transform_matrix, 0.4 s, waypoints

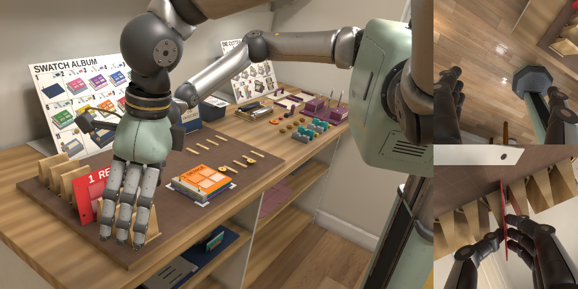R 655 70 95, 25 86 -45, -83 43 35, 0, tips 0 -8 144, 23 8 147, 0 8 146, -23 7 146. L 494 404 269, 0 0 -100, 0 -100 0, 126, tips 0 76 145, 23 -74 147, 0 -74 147, -23 -74 147. Base. Camera 355 875 610, 8 -90 -43, -98 -15 14
right matrix: -0.494 -0.832 0.253 0.655 -0.283 0.429 0.858 0.070 -0.822 0.352 -0.448 0.095; gripper: 0.000; thumb: 0.000 -0.008 0.144; index: 0.023 0.008 0.147; middle: 0.000 0.008 0.146; ring: -0.023 0.007 0.146
left matrix: 1.000 0.000 -0.002 0.494 0.000 -1.000 -0.002 0.404 -0.002 0.002 -1.000 0.269; gripper: 0.126; thumb: 0.000 0.076 0.145; index: 0.023 -0.074 0.147; middle: 0.000 -0.074 0.147; ring: -0.023 -0.074 0.147
base: 0.000 0.000 0.000

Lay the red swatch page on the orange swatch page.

right matrix: -0.491 -0.833 0.256 0.644 -0.284 0.430 0.857 0.023 -0.824 0.348 -0.447 0.120; thumb: 0.000 0.004 0.138; index: 0.023 0.000 0.144; middle: 0.000 0.001 0.144; ring: -0.023 0.000 0.143
left matrix: 1.000 0.000 -0.003 0.494 0.000 -1.000 -0.002 0.404 -0.003 0.002 -1.000 0.269
